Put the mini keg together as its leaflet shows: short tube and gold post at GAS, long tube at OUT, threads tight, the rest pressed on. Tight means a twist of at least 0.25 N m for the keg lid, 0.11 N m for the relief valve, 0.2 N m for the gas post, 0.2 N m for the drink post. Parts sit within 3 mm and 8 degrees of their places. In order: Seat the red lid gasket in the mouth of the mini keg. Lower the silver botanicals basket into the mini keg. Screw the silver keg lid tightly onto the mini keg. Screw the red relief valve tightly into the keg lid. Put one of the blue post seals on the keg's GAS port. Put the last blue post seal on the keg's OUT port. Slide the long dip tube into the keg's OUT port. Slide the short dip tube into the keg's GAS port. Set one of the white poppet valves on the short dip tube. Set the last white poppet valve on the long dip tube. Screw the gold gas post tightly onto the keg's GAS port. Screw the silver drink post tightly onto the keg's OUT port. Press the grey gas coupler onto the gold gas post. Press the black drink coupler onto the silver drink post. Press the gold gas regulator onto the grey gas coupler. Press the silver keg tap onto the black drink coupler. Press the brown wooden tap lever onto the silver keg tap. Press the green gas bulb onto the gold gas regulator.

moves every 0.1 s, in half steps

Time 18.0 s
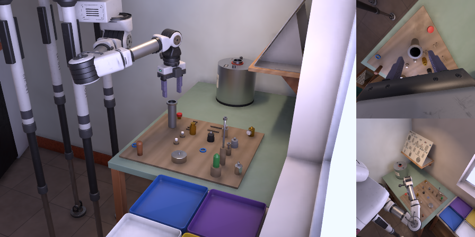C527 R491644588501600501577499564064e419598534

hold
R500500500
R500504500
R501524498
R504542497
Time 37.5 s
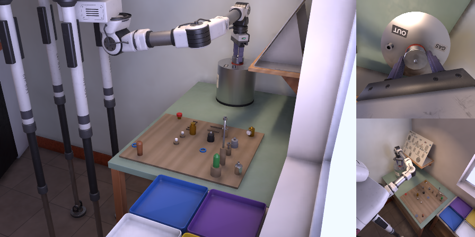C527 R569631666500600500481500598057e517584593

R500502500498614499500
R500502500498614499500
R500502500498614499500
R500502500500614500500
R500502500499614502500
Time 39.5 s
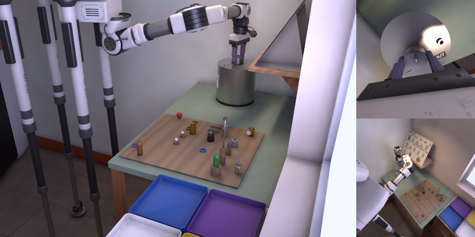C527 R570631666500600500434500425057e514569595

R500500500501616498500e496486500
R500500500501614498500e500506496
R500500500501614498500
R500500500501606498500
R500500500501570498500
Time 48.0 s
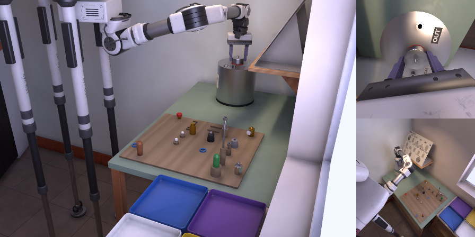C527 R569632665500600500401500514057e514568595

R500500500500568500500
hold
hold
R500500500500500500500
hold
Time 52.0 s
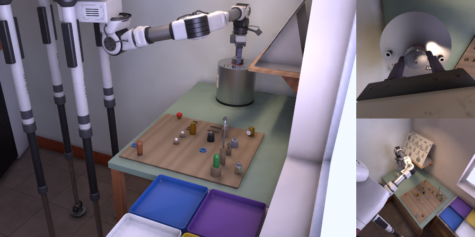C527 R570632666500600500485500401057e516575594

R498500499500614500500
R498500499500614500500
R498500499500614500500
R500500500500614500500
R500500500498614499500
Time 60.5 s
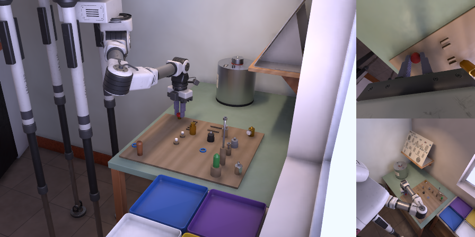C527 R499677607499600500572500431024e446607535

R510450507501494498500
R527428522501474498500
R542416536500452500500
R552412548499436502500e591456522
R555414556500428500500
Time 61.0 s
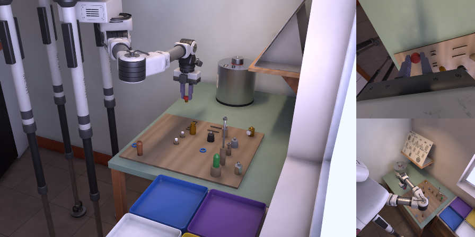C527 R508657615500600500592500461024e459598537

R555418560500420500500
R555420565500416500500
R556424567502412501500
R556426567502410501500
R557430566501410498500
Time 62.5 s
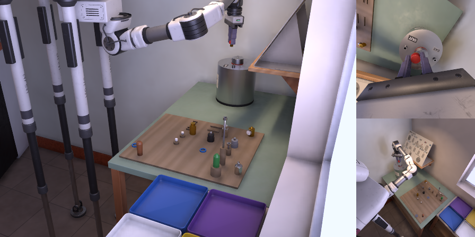C527 R562609662500600500473500596024e512573587

R568524538499462497500
R543536521501480498500
R518530509
R504518500
hold
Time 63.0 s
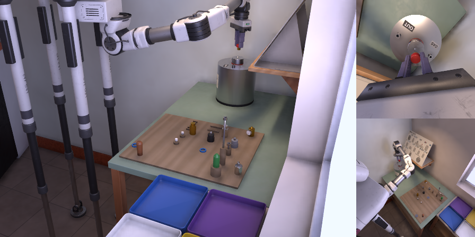C527 R569615666501600500461500592024e517577595

hold
hold
R500514500
R500528500
R500536500
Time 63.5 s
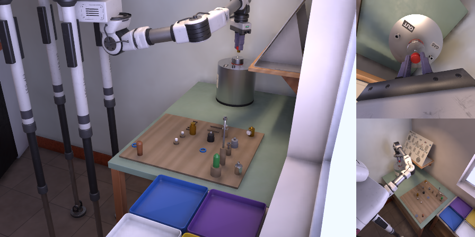C527 R570619666501600500461500592024e517578595

R498534499
R498526499
R500518500
R500512500
R500508500
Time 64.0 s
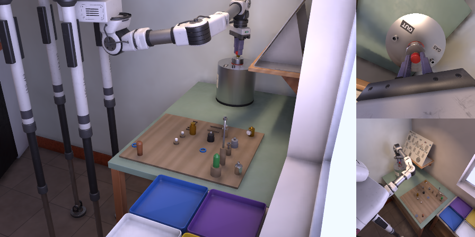C527 R569624666501600500461500592024e517581594

hold
hold
R500504500500546500500
R500504500500592500500
R500504500500616500500
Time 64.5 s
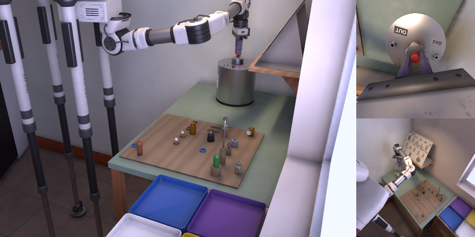C527 R569624666501600500500500600024e517580594

R500504500500618500500
R503504499500618500500
R503502499500618500500
R503502499500620500500
R503502499500620500500
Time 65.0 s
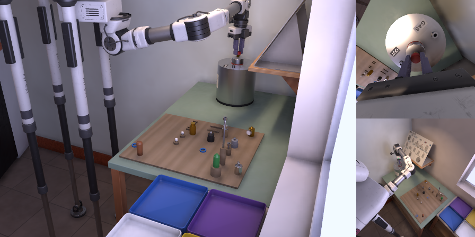C527 R569624666500600500581500559024e516577594

R503502499500618500500
R503502499500618500500
R501502498500618500500
R501502498500616500500
R501502498500616500500
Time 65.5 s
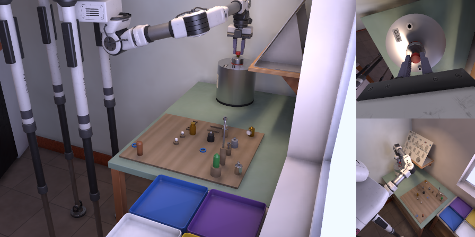C527 R570624666500600500587500451024e515573594

R501502498500618500500
R501502498500618500500
R501502498499616502500
R501502498499616502500
R501500498500618500500
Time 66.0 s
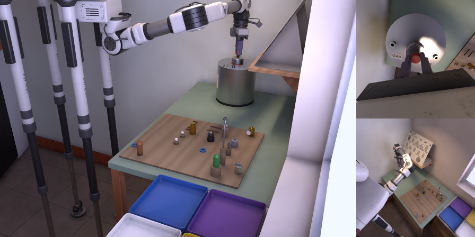C527 R570624666500600500502500400024e514567595

R501500498500618500500e500500500
R501500498500618500500
R501500498500616500500e498496499
R501500498500616500500e503504499
R500500500500618500500
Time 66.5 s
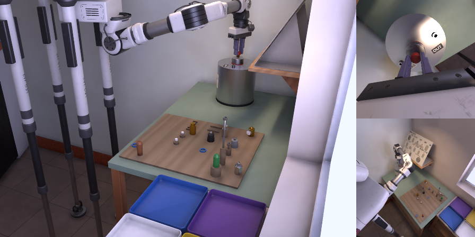C527 R570624666501600500421501439024e513567595

R500500500500618500500e497492501
R500500500500618500500
R500500500500610500500
R500500500500570500500
R500500500500528500500
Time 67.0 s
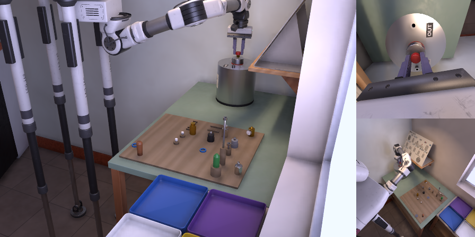C527 R569624666501600500404501527024e512563595

hold
hold
R502500501500500500515
R502500501500500500508
hold
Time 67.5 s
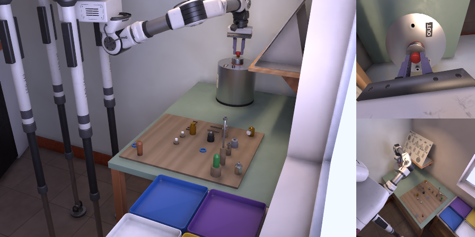C527 R569624666501600500404501528024e512563596

hold
R500500500
hold
R500500500500492500500
R500500500500454500500
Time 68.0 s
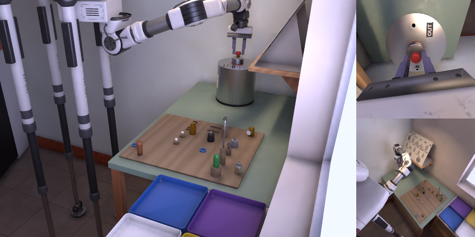C527 R569624666501600500403501523032e512563595

R500500500500414500500
R501500498500390500500
R503500499500386500500
R502500501500384500500
R499502502500384500500
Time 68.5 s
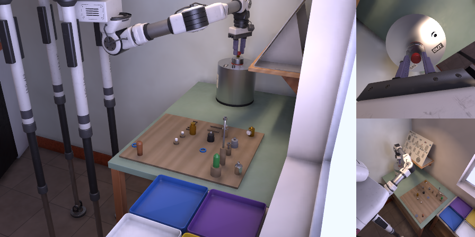C527 R570624666500600500426500433032e514568594

R499500502500384500500
R500500500500386500500
R500500500500386500500
R500502500500384500500
R499500502500384500500
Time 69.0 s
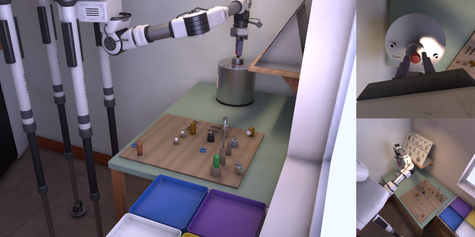C527 R570624666500600500519500402032e515573594

R500500500500386500500
R499500502500386500500
R500500500500384500500
R500500500500384500500
R500500500502384501500
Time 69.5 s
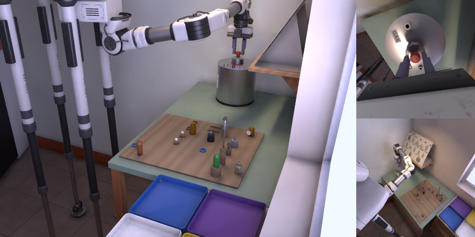C527 R570624666500600500594500465032e516577594

R499502502502386501500
R500502500500386500500e503518499
R498500499500384500500
R498500499500384500500
R500500500500386500500
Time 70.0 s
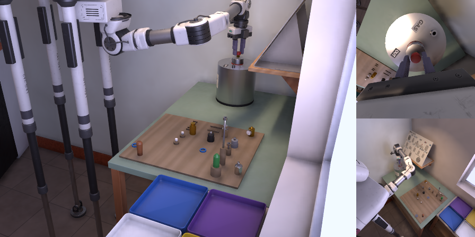C527 R569624666501600500579500561032e517581594

R500500500500386500500
R500500500500384500500
R498500499500384500500
R499500497500386500500
R501500498500386500500
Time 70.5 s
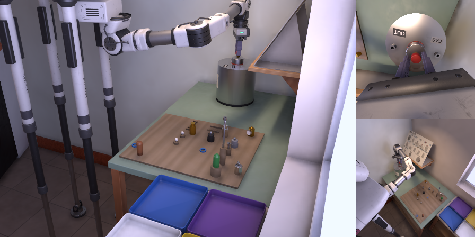C527 R569624666501600500499500600032e517583594

R500500500500384500500
R500500500500392500500
R500500500500430500500
R501500498500472500500
hold
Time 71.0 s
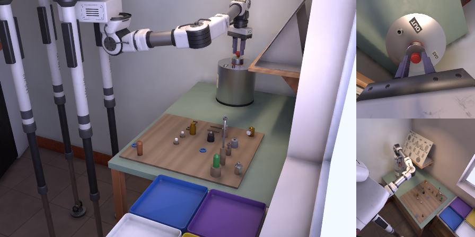C527 R569624666501600500433501574032e517584594

R500500500500500500480
hold
hold
hold
hold
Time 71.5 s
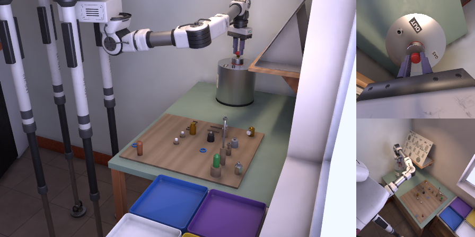C527 R569624666501600500433500574024e517584594

hold
R500500500500508500500
R500500500500546500500e503504504
R500500500500588500500e499486502
R502500501500612500500e494466499
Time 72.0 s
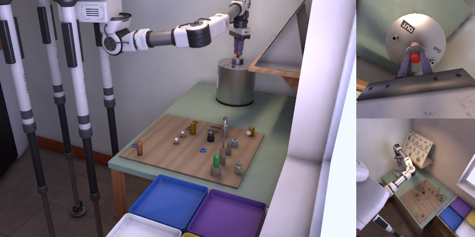C527 R569624666501600500468500595024e517583594

R502500501500616500500
R502500501500616500500
R502500501500616500500
R503500499500618500500
R503500499500618500500
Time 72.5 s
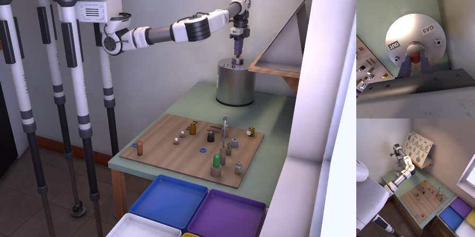C527 R569624666500600500566500576024e516578594

R503500499500616500500
R503500499500616500500
R503500499500616500500
R503500499498616499500
R501500498498618499500
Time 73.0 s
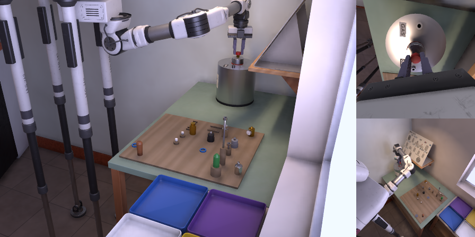C527 R569624666500600500600500493024e515574594

R501500498500618500500e499492502
R501500498500616500500
R501500498500616500500
R501500498500616500500
R501500498500616500500
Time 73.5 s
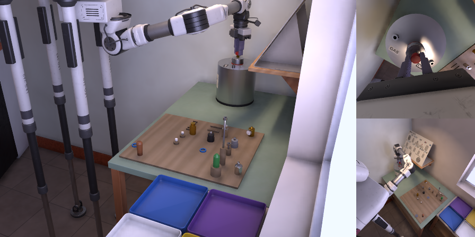C527 R570624666501600500536500407024e514570594

R501500498500616500500
R501500498500618500500
R501500498500618500500e496484505
R500500500500616500500e497492501
R500500500500616500500e504510497
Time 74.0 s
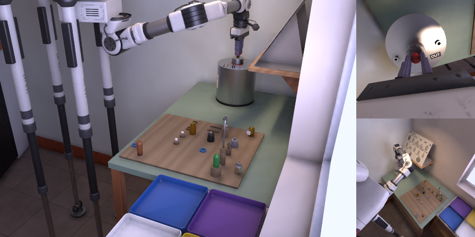C527 R570624666501600500438501422024e513566595

R500500500500616500500
R500500500500616500500
R500500500500616500500e494484504
R500500500500616500500
R500500500500610500500
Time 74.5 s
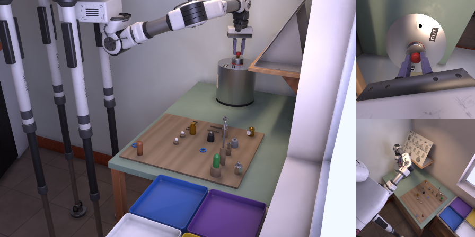C527 R569624666501600500401501513024e512564595

R500500500500572500500
hold
hold
hold
R502500501500500500514
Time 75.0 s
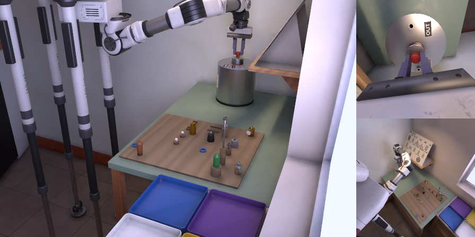C527 R569624666500600500406501534024e512562596

R502500501500500500508
hold
hold
hold
hold
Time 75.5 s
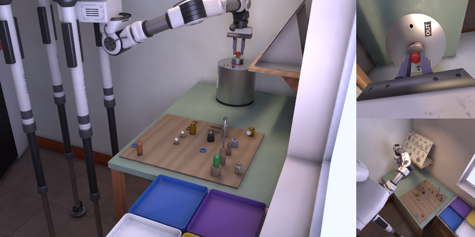C527 R569624666501600500406501534030e512562596

hold
hold
R498500499500476500500
R500500500500432500500
R500500500500398500500
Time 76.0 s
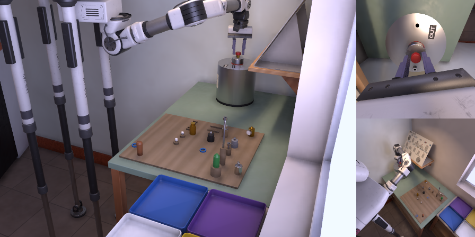C527 R569624666501600500401501514032e512563596

R500500500500386500500
R500500500500384500500
R500502500500384500500
R502500501500384500500
R502500501500384500500
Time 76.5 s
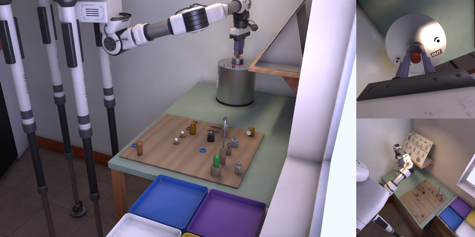C527 R570624666501600500445500417032e514569594

R500500500500384500500
R499502502500384500500
R500500500500382500500
R499500502500382500500
R500500500500384500500
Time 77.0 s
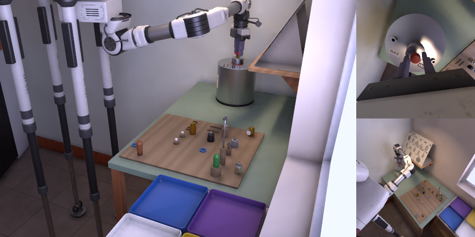C527 R570624666501600500544500410032e515574594

R500500500500384500500
R500500500500384500500
R499500502500384500500
R497500501500384500500
R500500500500384500500
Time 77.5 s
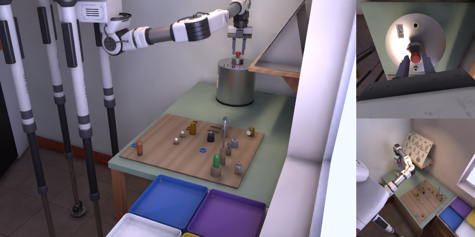C527 R569624666501600500600499491032e516578594

R500502500500384500500
R500500500500384500500
R498500499500384500500
R498500499500384500500
R498500499500384500500
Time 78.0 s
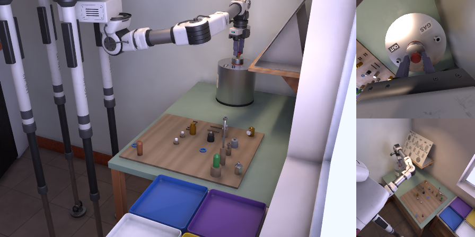C527 R569624666501600500559499581032e517581593

R500500500500384500500
R501500498500384500500
R501500498500384500500e504516502
R501500498500384500500
R500500500500384500500
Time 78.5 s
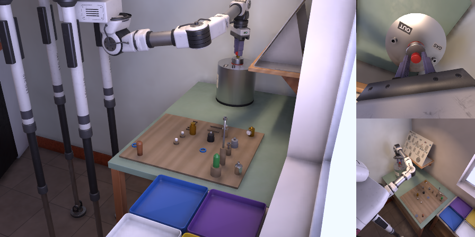C527 R569624666501600500461500592032e517584593

R500500500498408499500
R500500500498452499500
hold
hold
R500502500500500500480
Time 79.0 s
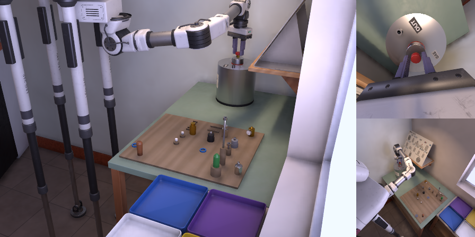C527 R569624666501600500434501575032e518584594

hold
R500500500
hold
hold
hold
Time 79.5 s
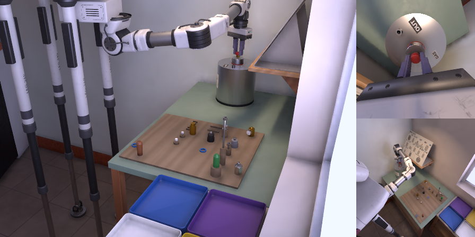C527 R569624666501600500434501575024e518584594

R500500500500526500500
R500500500500570500500
R500500500500602500500
R500500500500614500500
R500500500500616500500
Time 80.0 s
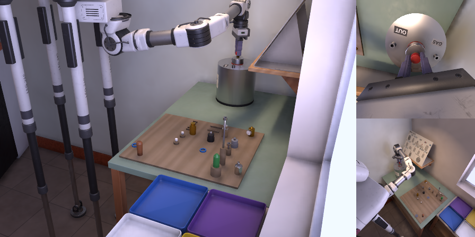C527 R569624666501600500490500599024e517583594

R500500500500616500500
R500500500500616500500
R502500501500618500500e498494499
R503500499500618500500
R501500498500616500500
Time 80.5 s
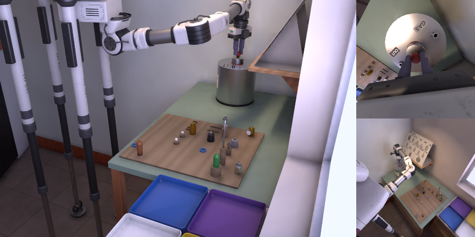C527 R569624666500600500586500551024e517581594

R501500498500616500500
R501500498500616500500
R501500498498616499500
R501500498498616499500
R501500498498618499500
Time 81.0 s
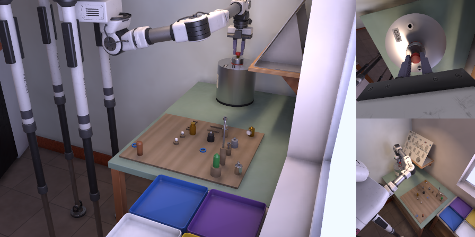C527 R570625666500600500588500453024e516577594

R501500498500618500500e499490502
R501500498500616500500
R501500498498616499500
R501500498498616499500
R501500498500616500500
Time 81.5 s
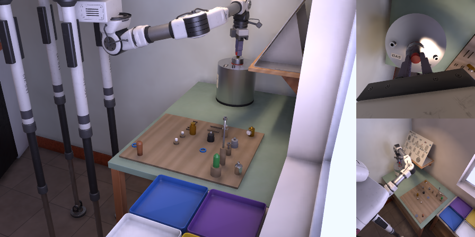C527 R570625666501600500504500400024e515574594

R501500498500616500500
R501500498498616499500
R501500498500618500500
R501498498500618500500
R500498500499616502500
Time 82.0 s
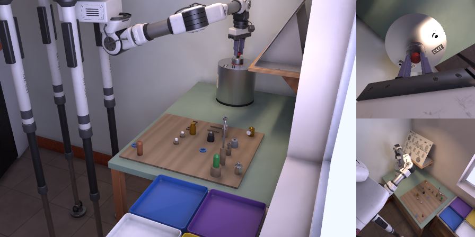C527 R570625666501600500416501445024e514568594

R500498500500616500500
R500498500500616500500
R500498500499616502500e493480505
R500498500500592500500
R500498500500548500500
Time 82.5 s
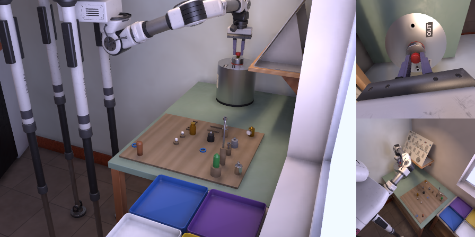C527 R569625666501600500406501533024e512563595

hold
hold
R500498500500500500515
R500498500500500500509
hold
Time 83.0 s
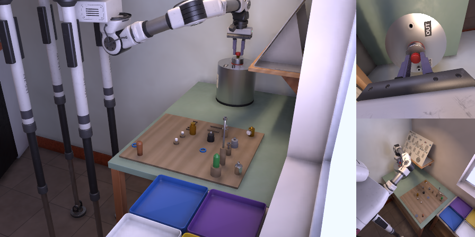C527 R569625666501600500406501535025e512562596

hold
R500500500500492500500
R502502501500454500500
R500502500499412502500
R500500500499388502500
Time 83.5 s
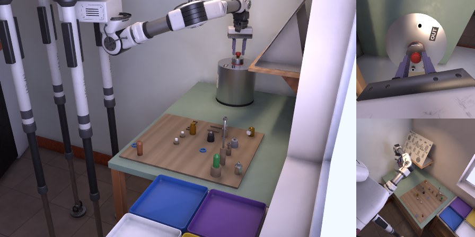C527 R569625666500600500400500495033e513564595

R500500500500384500500
R500500500500382500500
R500500500500382500500
R502500501500382500500
R502500501500384500500
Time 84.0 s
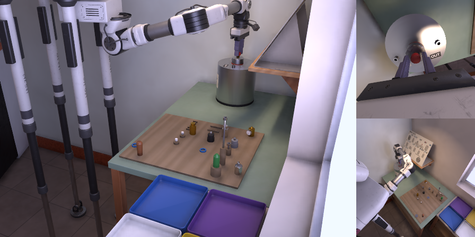C527 R570624666500600500445500416033e514570594

R499500502500384500500
R500500500500382500500
R500502500500382500500
R500500500500390500500
R499500502500430500500
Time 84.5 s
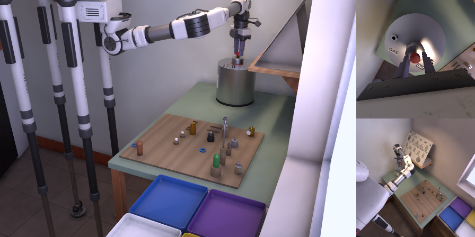C527 R570624666500600500550499413033e516574594

R499500502500472500500
hold
R500500500500500500479
hold
hold
